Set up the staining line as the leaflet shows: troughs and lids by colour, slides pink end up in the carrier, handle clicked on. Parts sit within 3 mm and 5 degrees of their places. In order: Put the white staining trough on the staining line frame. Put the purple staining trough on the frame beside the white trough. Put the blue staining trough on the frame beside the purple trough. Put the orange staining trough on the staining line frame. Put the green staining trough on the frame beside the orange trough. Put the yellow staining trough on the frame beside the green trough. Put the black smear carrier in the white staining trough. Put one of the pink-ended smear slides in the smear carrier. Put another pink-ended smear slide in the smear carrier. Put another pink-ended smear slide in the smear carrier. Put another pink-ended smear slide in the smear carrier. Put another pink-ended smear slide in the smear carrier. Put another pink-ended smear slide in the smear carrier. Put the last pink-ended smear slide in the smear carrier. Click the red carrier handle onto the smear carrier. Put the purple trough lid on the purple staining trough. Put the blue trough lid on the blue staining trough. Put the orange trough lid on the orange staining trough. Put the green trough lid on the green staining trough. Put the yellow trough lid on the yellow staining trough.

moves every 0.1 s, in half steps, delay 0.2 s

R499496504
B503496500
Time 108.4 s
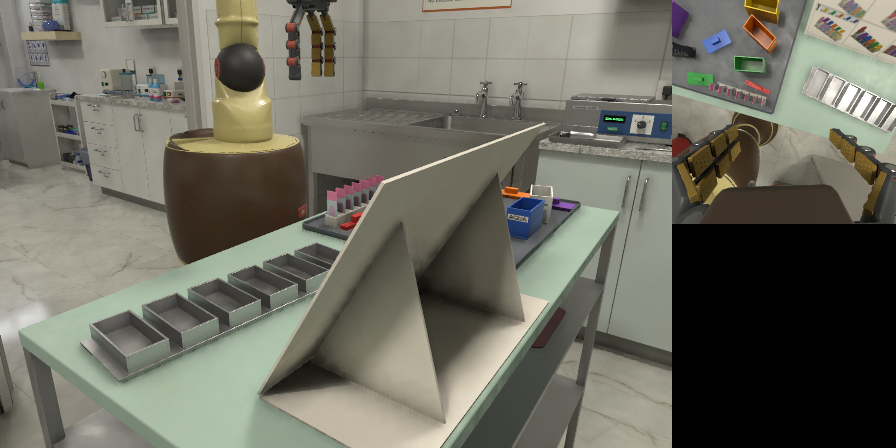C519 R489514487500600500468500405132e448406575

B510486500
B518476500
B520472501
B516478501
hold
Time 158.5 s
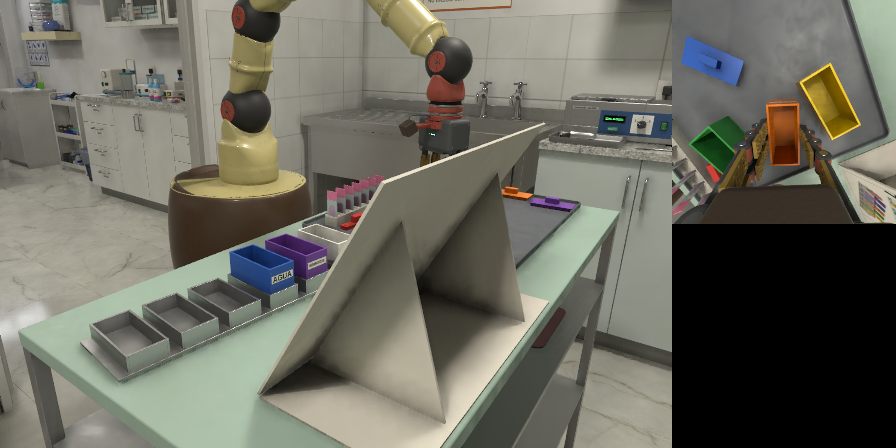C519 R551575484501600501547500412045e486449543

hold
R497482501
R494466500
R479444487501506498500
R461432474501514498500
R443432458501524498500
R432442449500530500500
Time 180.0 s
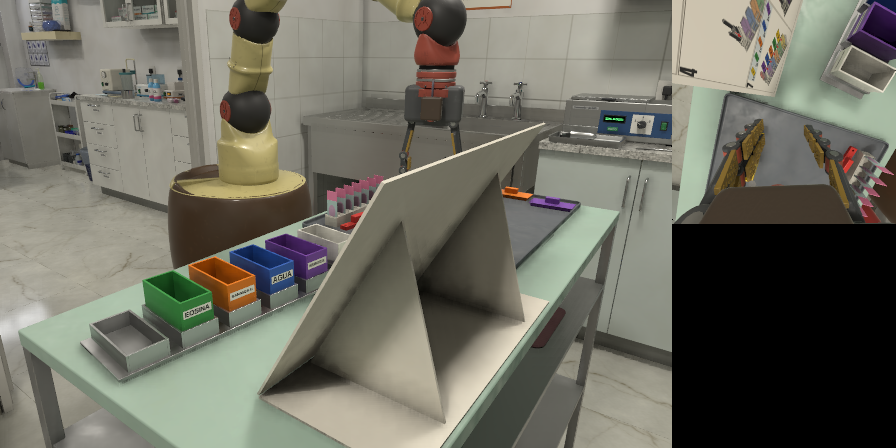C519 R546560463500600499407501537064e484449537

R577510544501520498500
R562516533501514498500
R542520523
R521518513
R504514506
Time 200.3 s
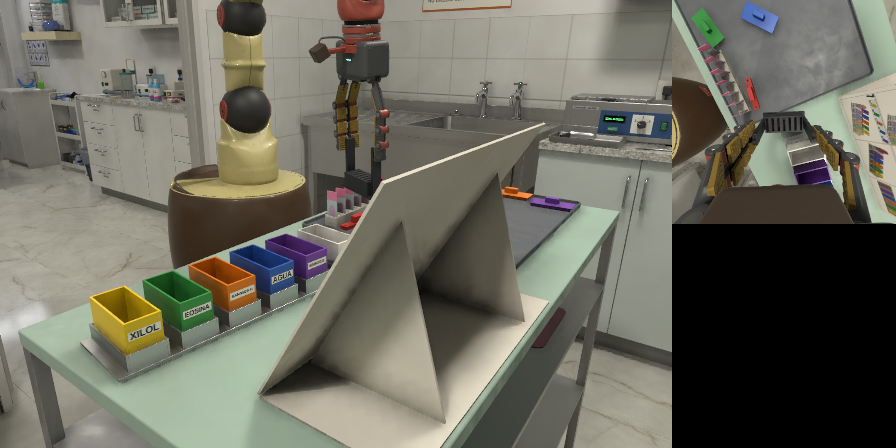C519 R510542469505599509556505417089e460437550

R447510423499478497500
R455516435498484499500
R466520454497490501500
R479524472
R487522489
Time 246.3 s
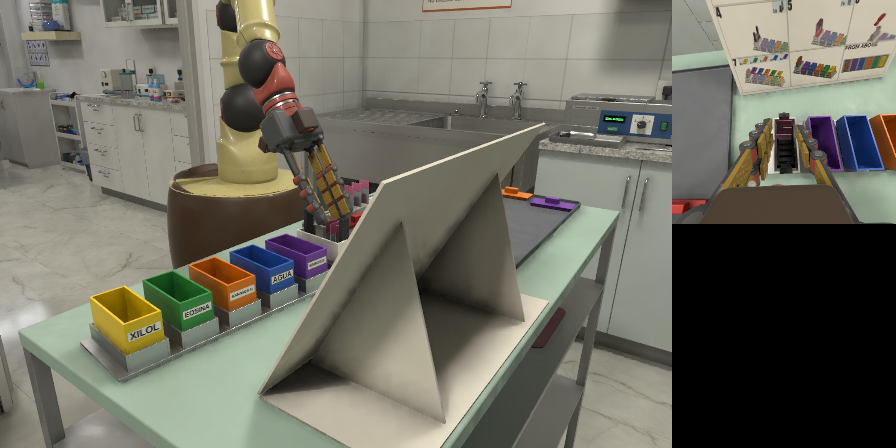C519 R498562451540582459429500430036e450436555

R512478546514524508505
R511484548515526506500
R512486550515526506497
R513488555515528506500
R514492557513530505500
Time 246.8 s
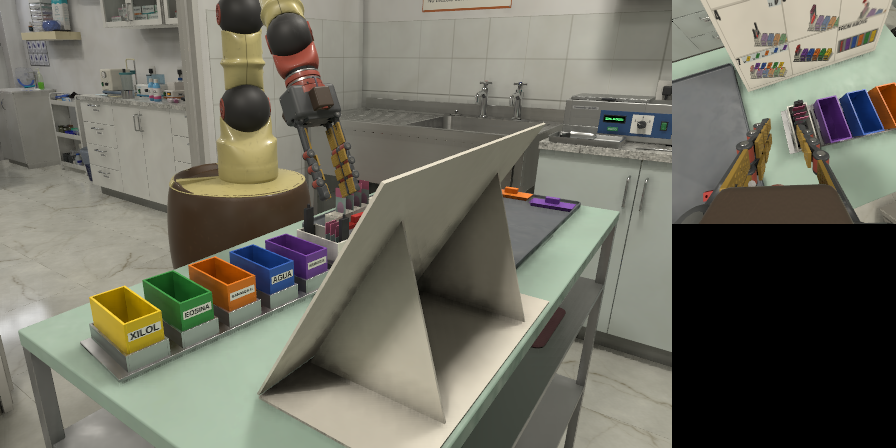C519 R501556463527589462415503447041e451428563

R514494562510532506500
R516496562511534504500
R515496564509536504500
R515498564507536503500
R515498564504536501500
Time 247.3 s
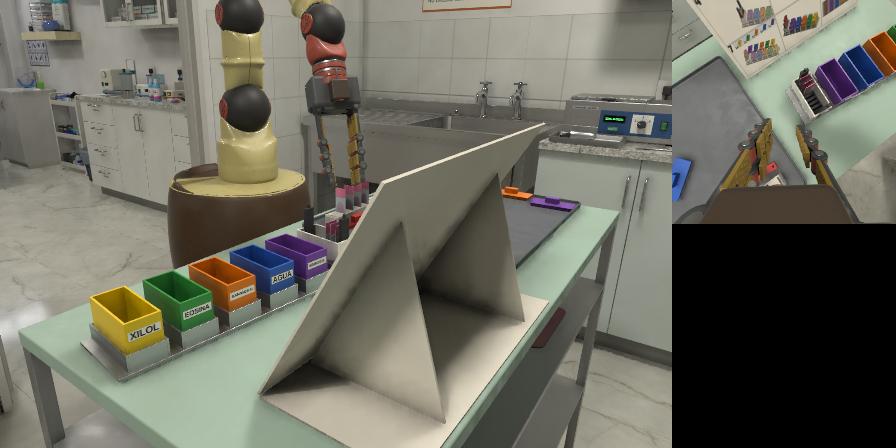C519 R505556479511593465403502475038e451427571

R515498564502536501500
R515498566501536503500
R515496564499536502500
R516498562497536501500
R514500562495536502500
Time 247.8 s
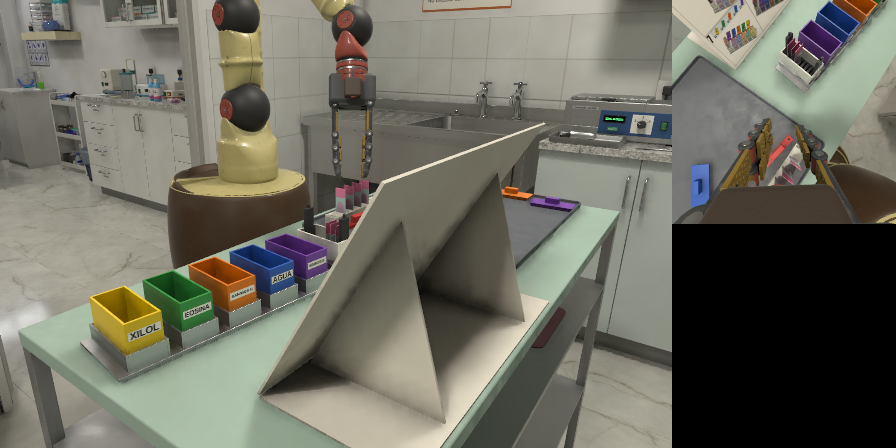C519 R510555496497593464400500508038e450427576

R514500562492536503500
R515498560490534503500
R515500560490534503500
R513504559488534504500
R513506555487532506500
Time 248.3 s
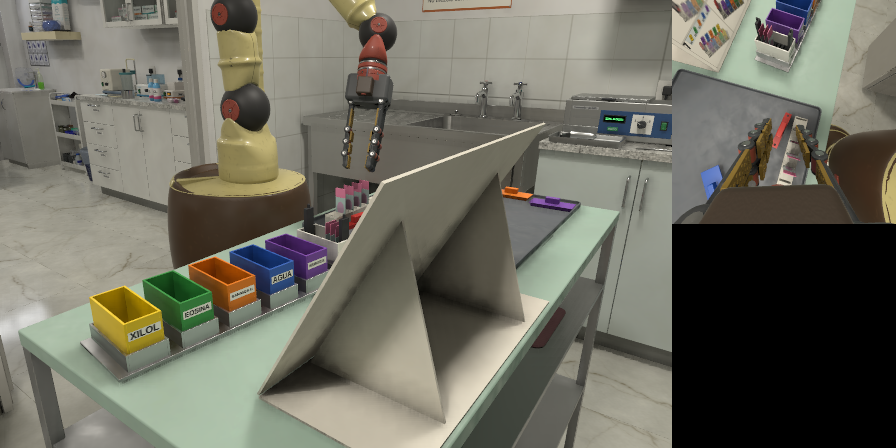C519 R515556513482590460408499540038e454428577

R512508552487528506500e557506492
R509512547489524506500
R509518542492516503500
R506522533497510503500
R502518518
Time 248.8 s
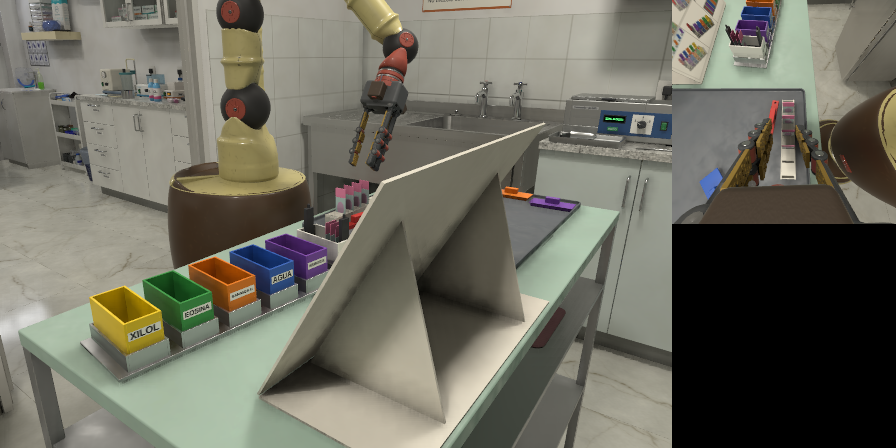C519 R518559527467583455420501560038e467429576

R498514506
R496506499
R497500497501500498500
hold
hold
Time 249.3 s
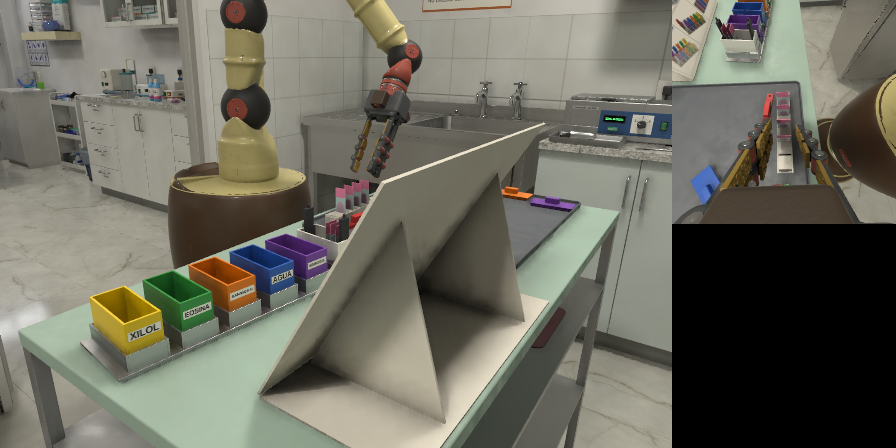C519 R519563529466583455421501562038e471431576

hold
hold
R497498497
hold
R497498497
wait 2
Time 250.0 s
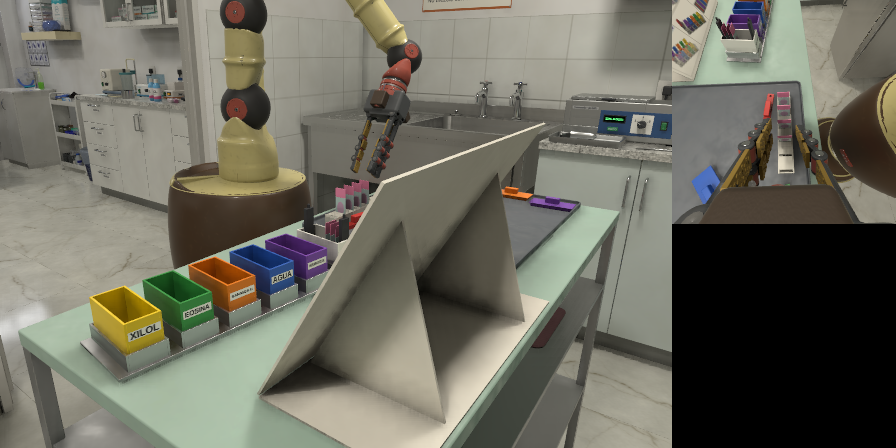C519 R519563529466583455421501562038e471431576

R496506499e501514498
R494516498
R494522498
R496522499
R496520499
R498514499
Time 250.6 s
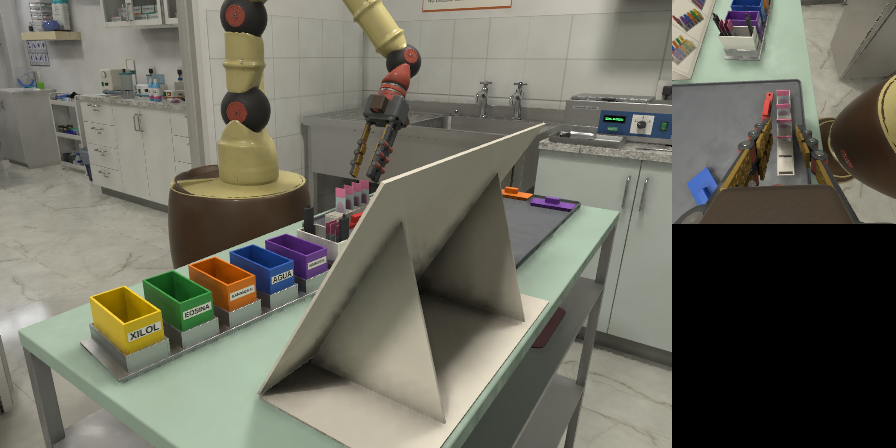C519 R518567528466583455421501562038e472433576

hold
hold
R496496499498502499480
hold
R498498499500500500500
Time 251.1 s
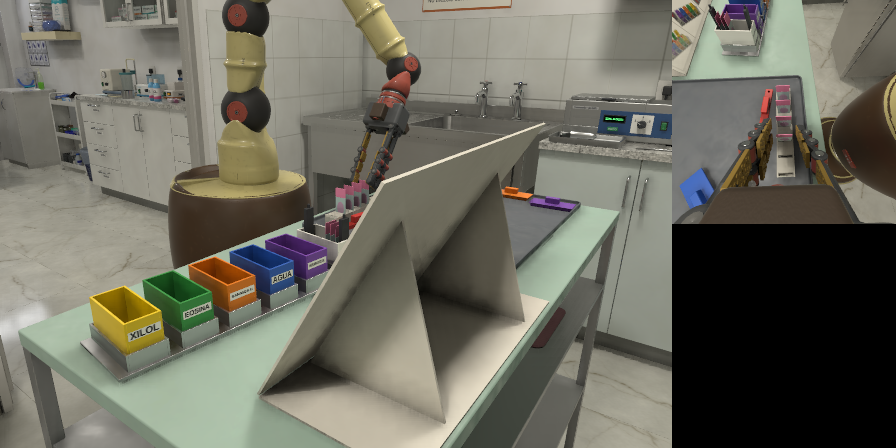C519 R518569528466583455421501562038e474434575

hold
hold
hold
hold
R498498499501500498492
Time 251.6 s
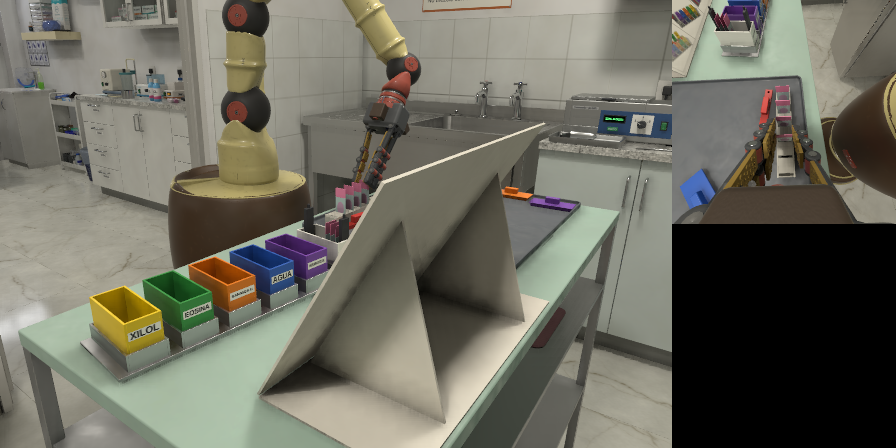C519 R518569528466582455422501562025e474434575

hold
hold
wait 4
R498482499
R498464499
R496440499500500500500
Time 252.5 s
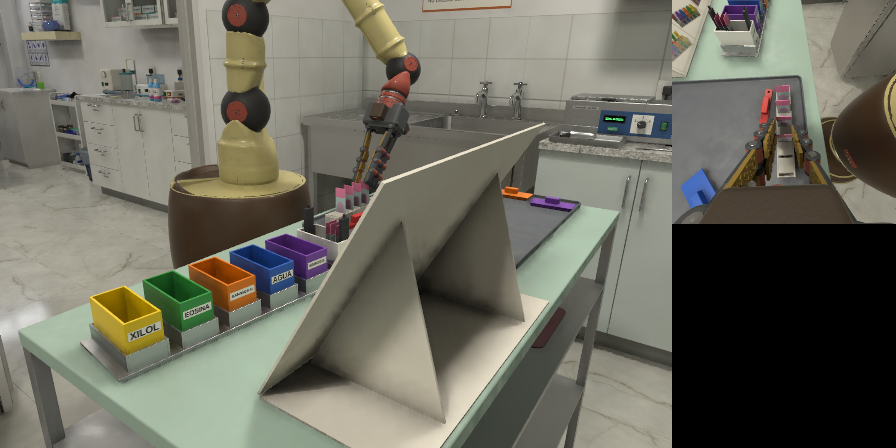C519 R518569528466583455422502562025e473434575

R496426499
R495424491502498501500
R492434482502494501500
R489448463505486498500
R485460451510476497500
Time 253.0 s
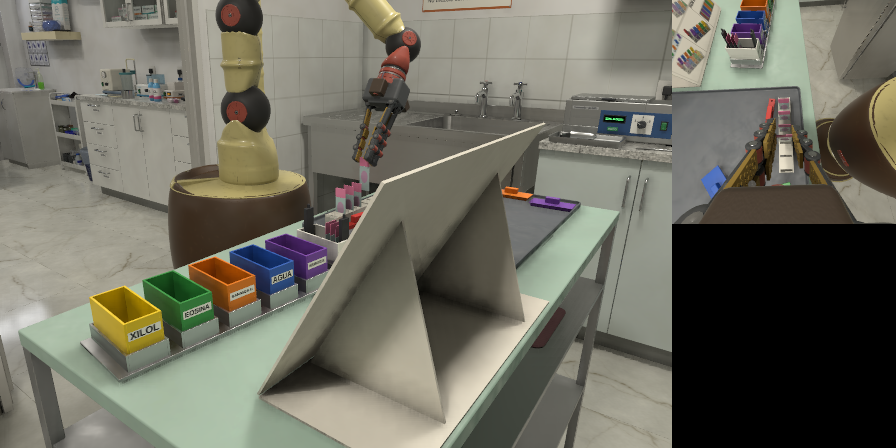C519 R518553527467583455421501561025e460429578

R480470442510470496500
R477478439510466496500
R478484437509464495500
R480488436507464492500
R478492435507464494500
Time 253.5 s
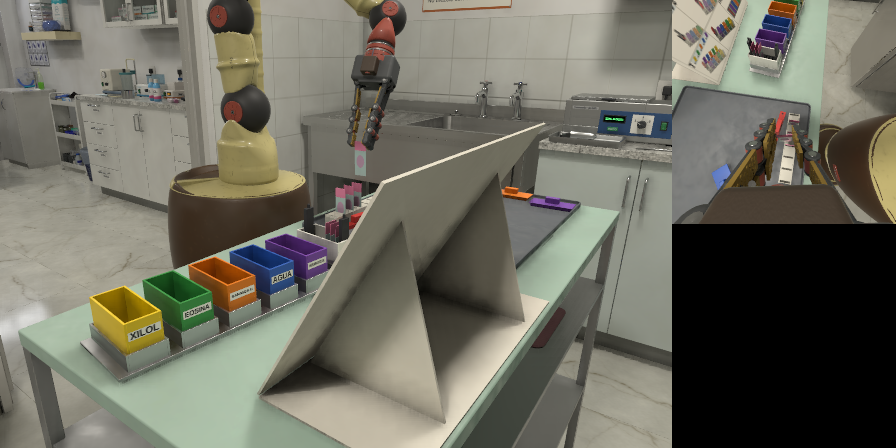C519 R514544513481588457408500539025e445427581

R478494435505464493500
R478498435503464493500
R478498437501464492500
R478498437500464494500
R479498438498464493500
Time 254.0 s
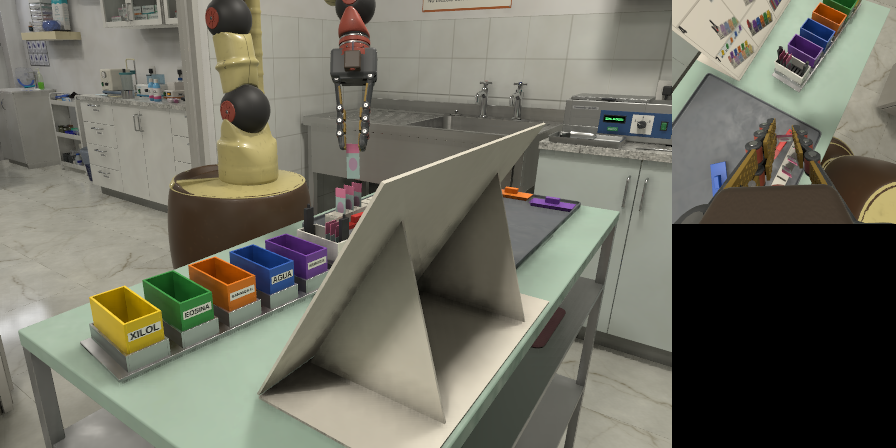C519 R508543496502592460400505506025e440427584

R480498436497464492500
R478496435497464492500
R476498437494464493500
R477498439494466493500
R477498439492466493500
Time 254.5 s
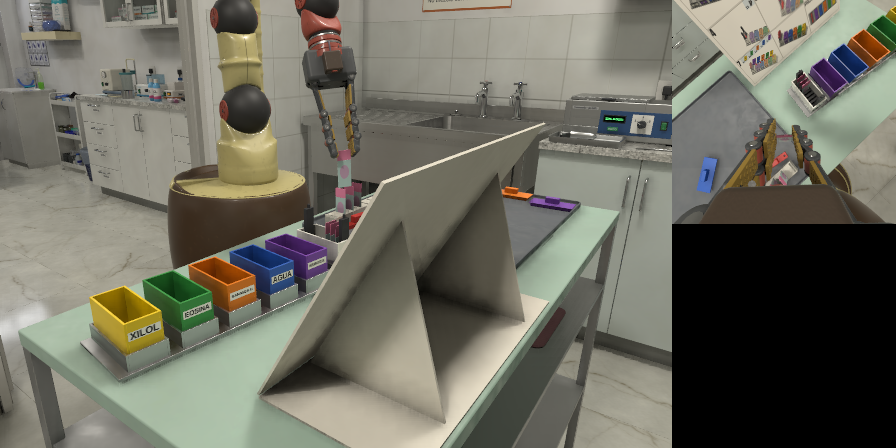C519 R503543478522590463404512473025e443427581

R478498437490464492500
R478502437488466491500
R479504438488466491500
R481506441486470492500
R481510445486474492500
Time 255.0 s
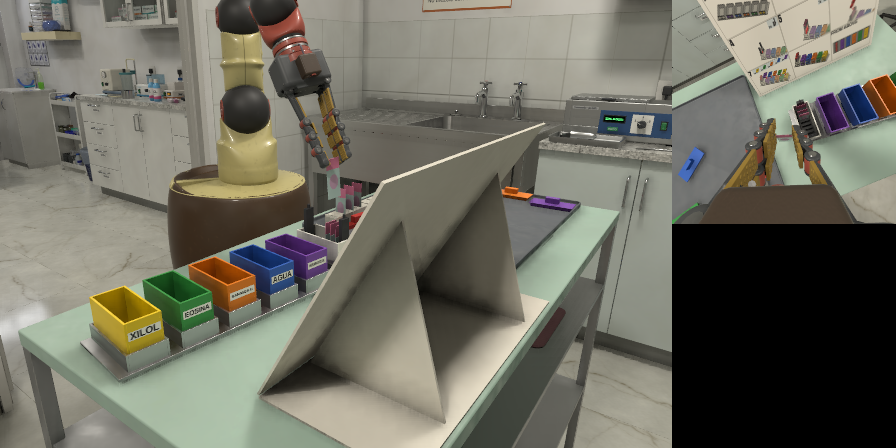C519 R498544461540585466419516443025e446429567

R484516459491482494500
R488522471494490498500
R493522486
R499516497
R499506504
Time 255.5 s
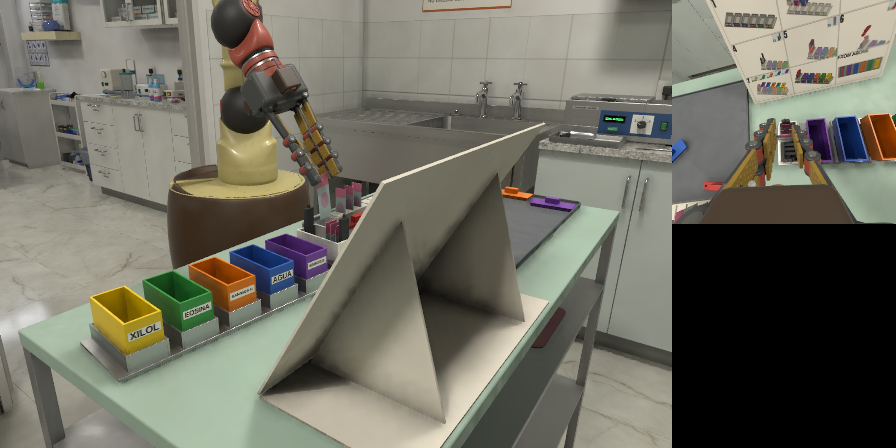C519 R494549448550581468431514429025e447433555

hold
R499498504
hold
hold
hold
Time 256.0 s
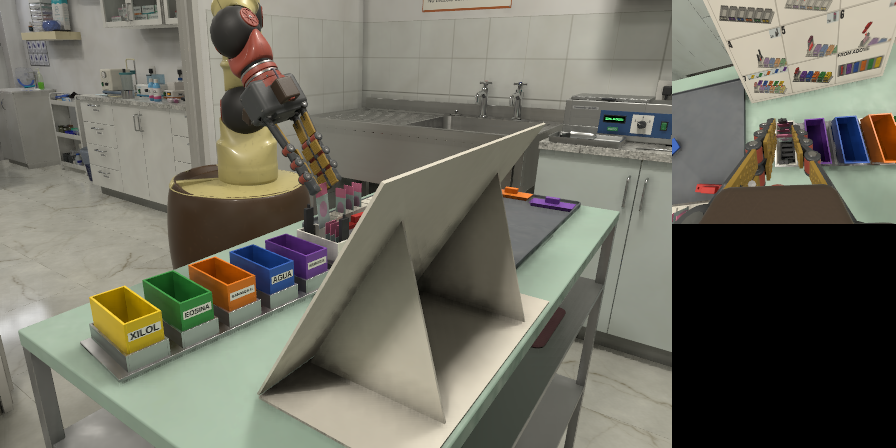C519 R494551448550581468431514429025e447433554

R499496504
R500496506
hold
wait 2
R499504502501500498500
R499514504
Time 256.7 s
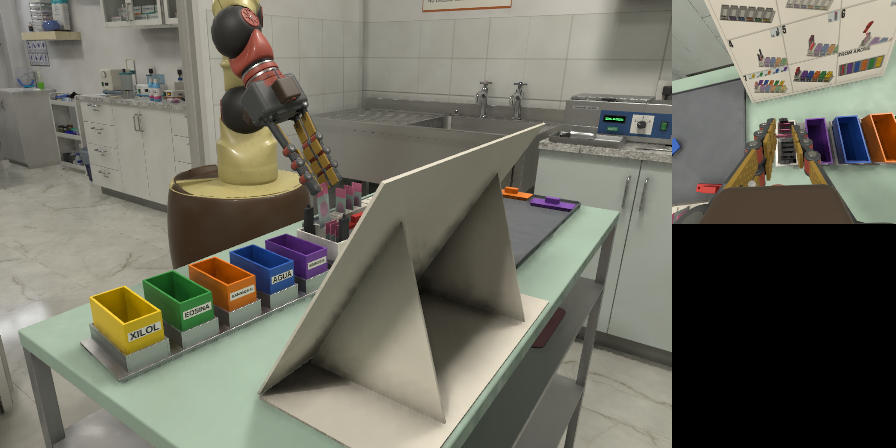C519 R494551449550581468431514429025e447433554

R499524504
R499528502
R499526502
R499520504
R499510504498500499500
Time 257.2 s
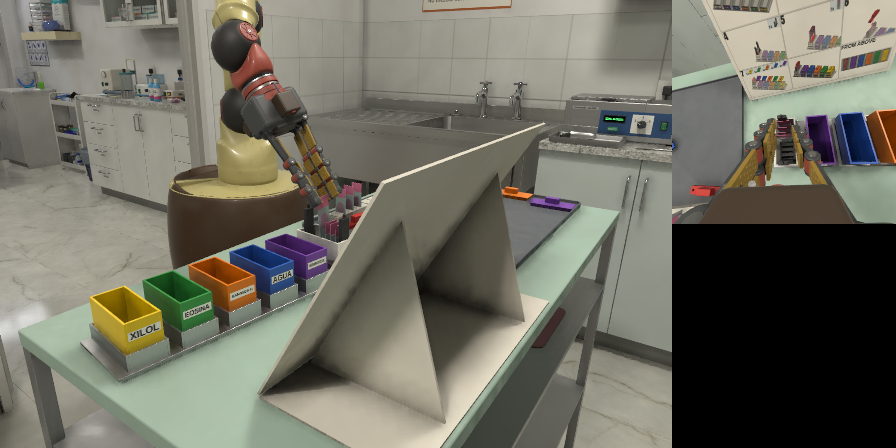C519 R494558448550580468431515429025e447435550

R497506503
R497502501
R497500501
R497498501
R499496502497500503500
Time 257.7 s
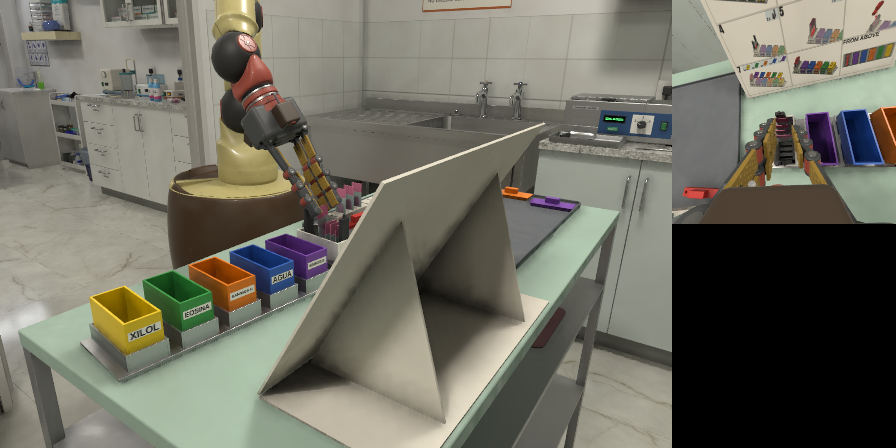C519 R494560448551580468431515429025e447436549

R503498508490500509500e506492511
R509500514485500516500
R509506514487500512500
R504514510493500508500
R500518506
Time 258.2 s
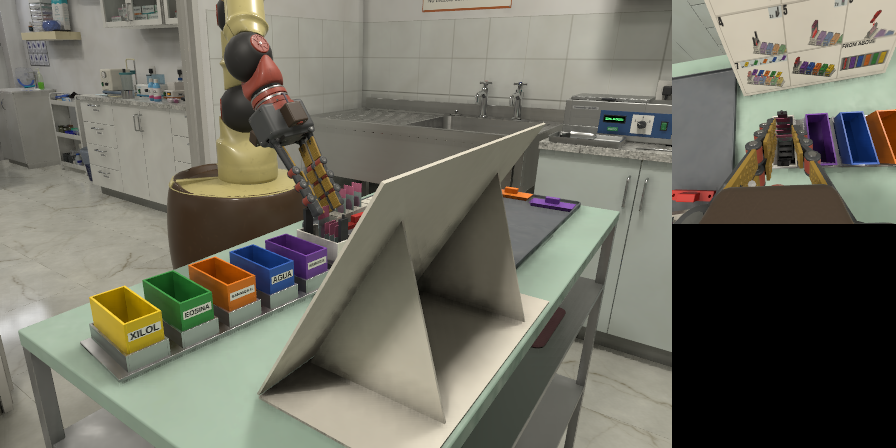C519 R495561450544581461431503428025e449435553

R499516504
R499512504
R499504504
hold
hold
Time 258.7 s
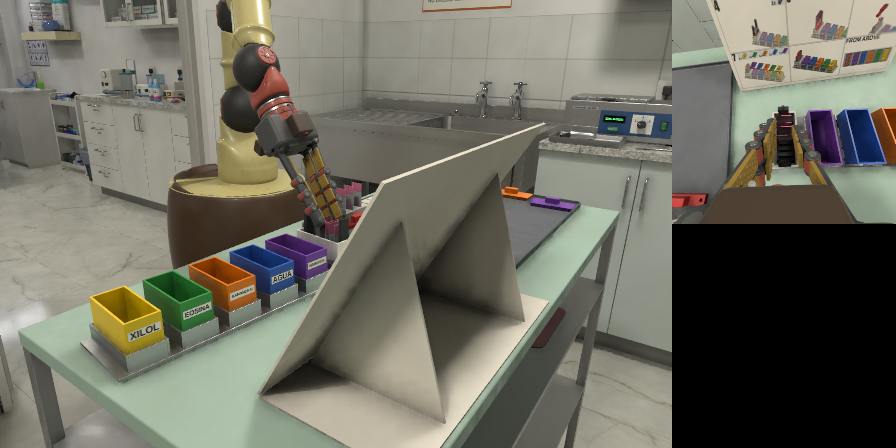C519 R496566450543581460431501428025e450436551

hold
R499498502500500500514
R499498502500500500511
hold
hold
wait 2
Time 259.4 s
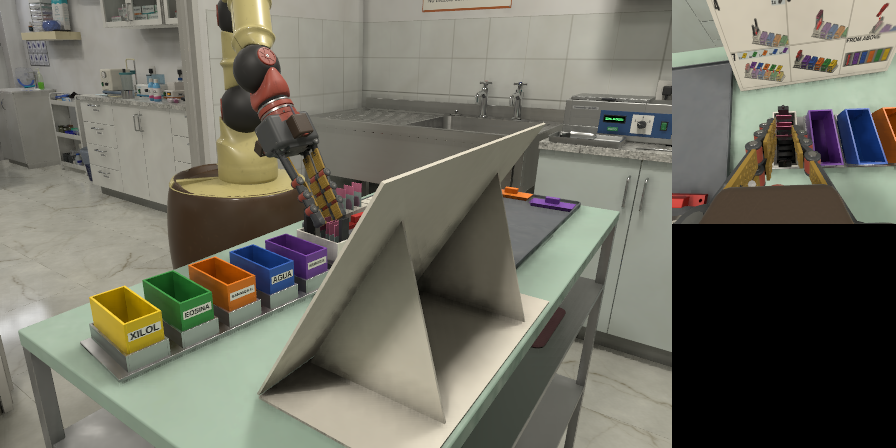C519 R496566451543581460431501428028e450436551

hold
hold
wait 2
R497482503
R499468504
R500460511500502500500
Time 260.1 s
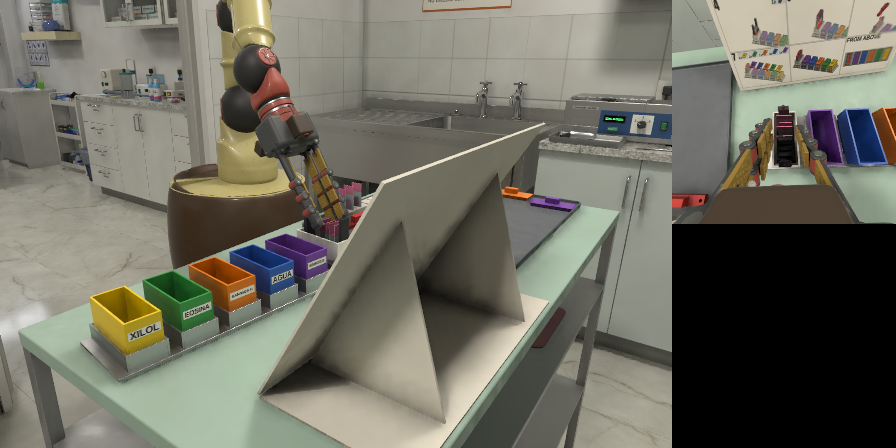C519 R496565450543581460431501428036e449436551

R505458521502506501505
R508464535506514502500
R511472548509522504500
R512482550509526504500
R512486546509528504500
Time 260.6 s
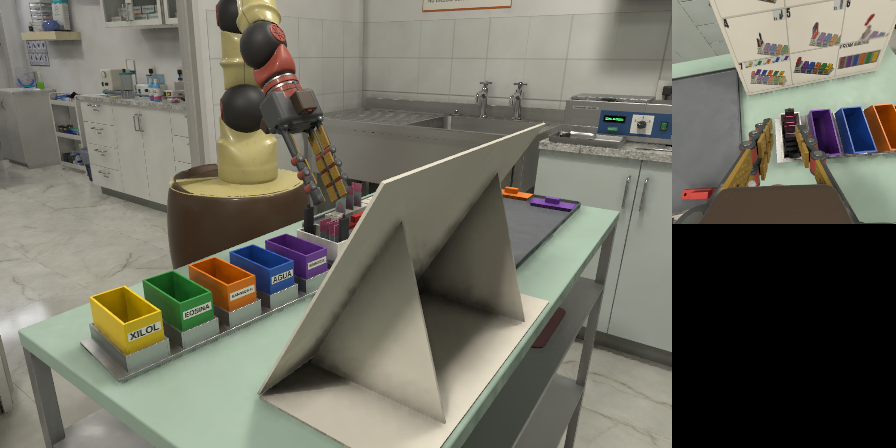C519 R497556457537583459424503435040e449430562

R510490545507526503497
R511492543507526503500
R510492545508526501500
R510494545508526501500
R509494547506528502507
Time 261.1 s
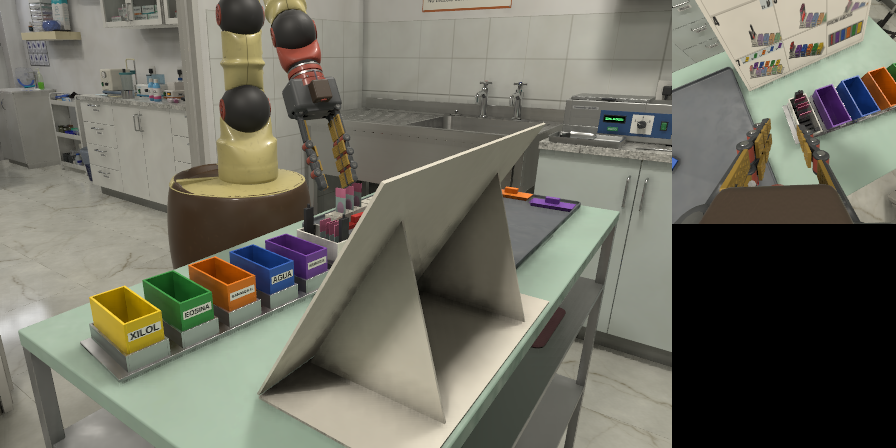C519 R501554469524587458410504456041e448426570

R509496549505530504500e495504524
R511498554505532504500e496506522
R512498556503536503500e496506516
R512498556501536503500e500502511
R512498556501536503500e504502506
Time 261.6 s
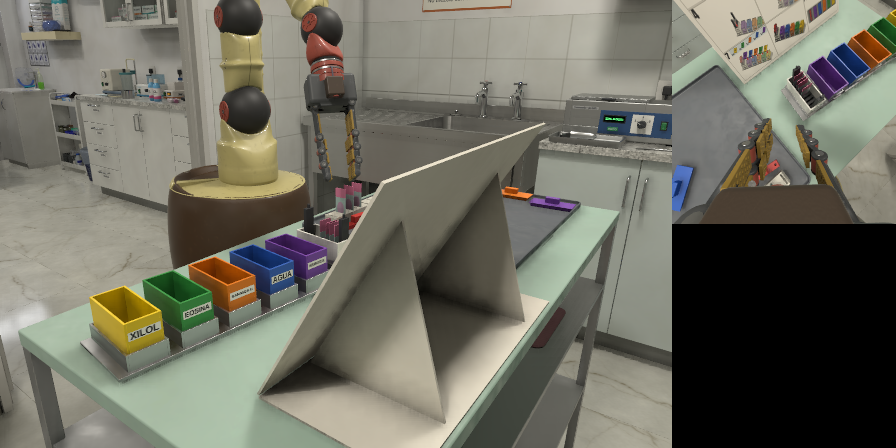C519 R504554483509589456401502484038e447427577

R512498556501536503500
R512498556499536502500
R512500556497536501500
R512500556497538501500
R514500557497536503500
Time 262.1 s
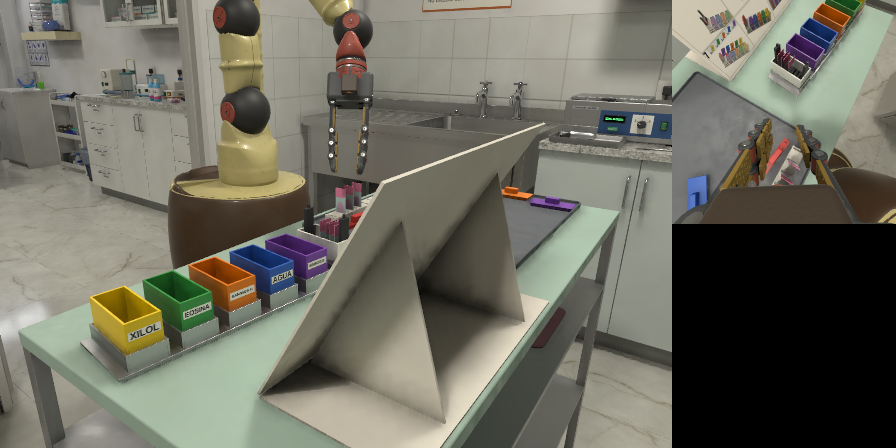C519 R508554498492589454401500517038e448427579

R514504557495536502500
R512508556495536502500
R510510556493534502500
R510510551493532502500
R509516549493528502500
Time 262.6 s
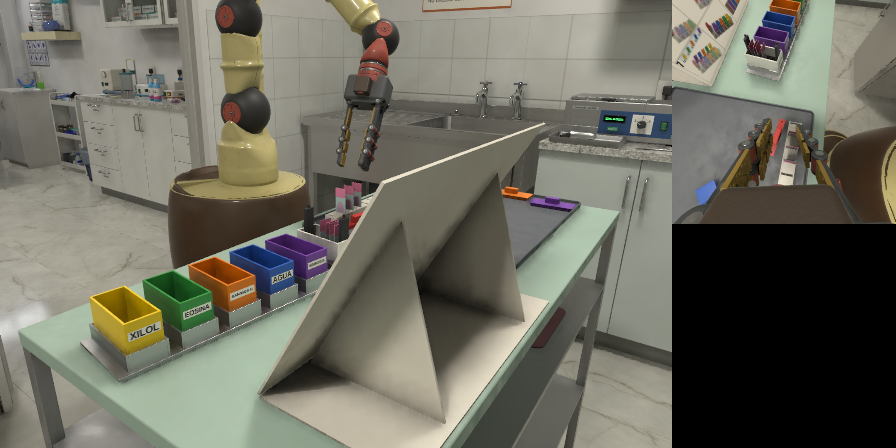C519 R512555513475585454412500548038e456428577

R509524542495520502500
R505528532497512501500
R500522515500506500500
R497514503
R498506499
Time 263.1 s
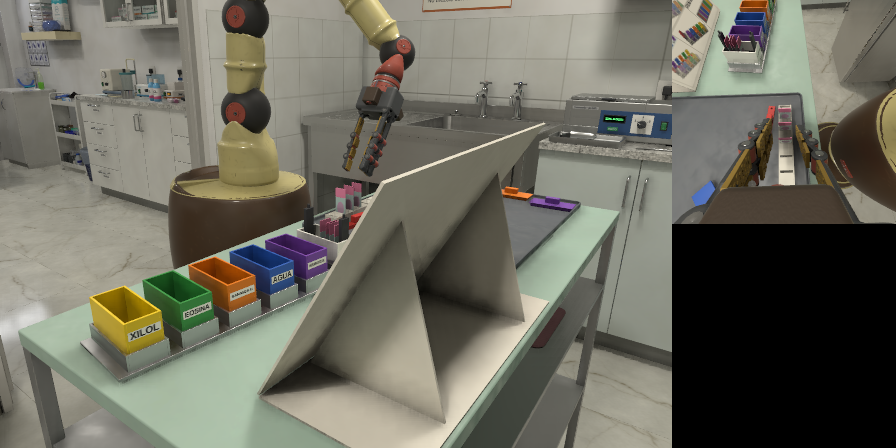C519 R514561523466582454421501562038e466431576

hold
R498498499
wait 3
R497498497
hold
hold
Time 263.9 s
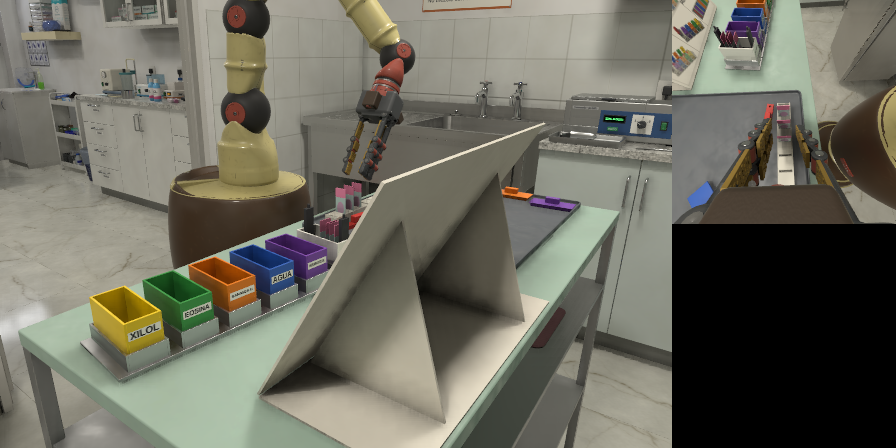C519 R514563523466583455421501562038e467431575

hold
R496506499
R494516498
R494524498
R496526499
R498522499
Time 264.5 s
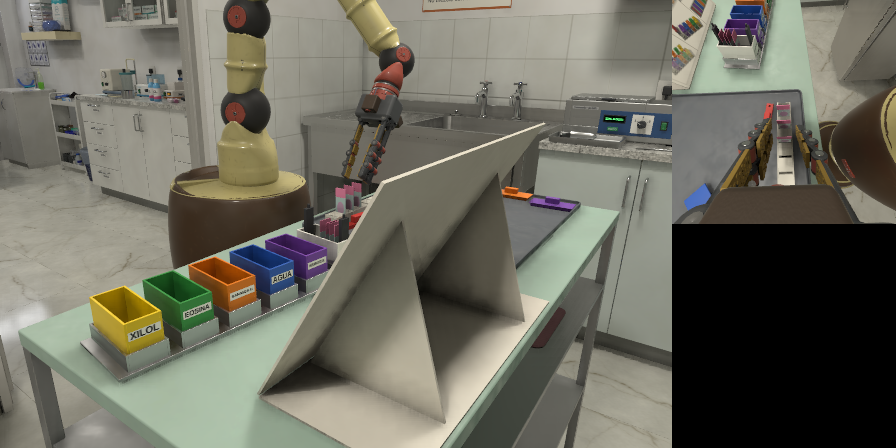C519 R513566522466583455421501562038e469432574

R498512499
R498502499499500497500
hold
R496498500
R497498501500500500480
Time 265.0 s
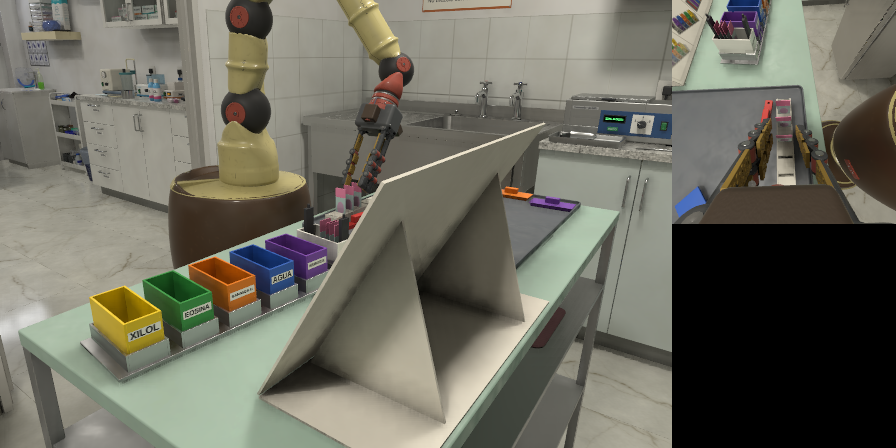C519 R514570522467582454421502562038e472433574

R498498499
hold
hold
hold
hold
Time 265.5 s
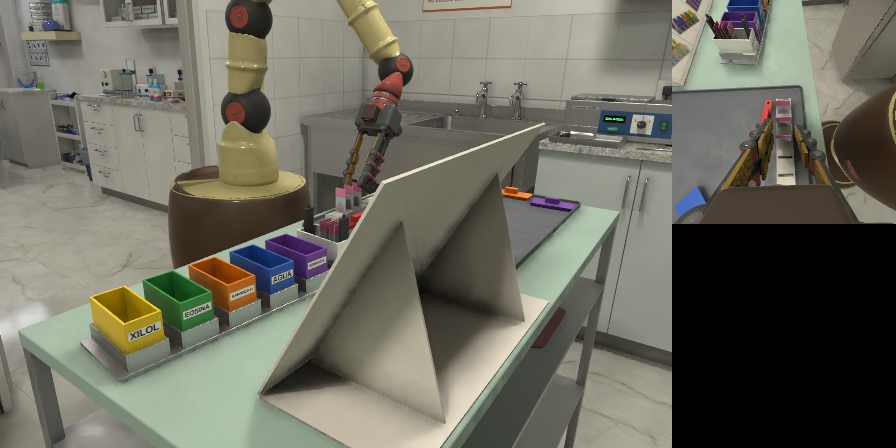C519 R513570522466582454421502562028e472433574

hold
hold
R498498499500500500492
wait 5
R498482499
R498466499
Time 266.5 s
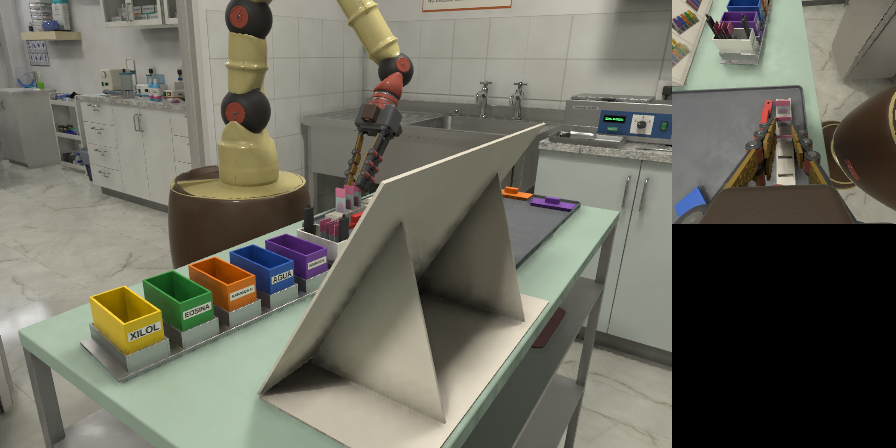C519 R513570522466582454421502562025e472433574

R498442499
R497424497
R494422489503496499500
R490432477504488500500
R487448463509480499500
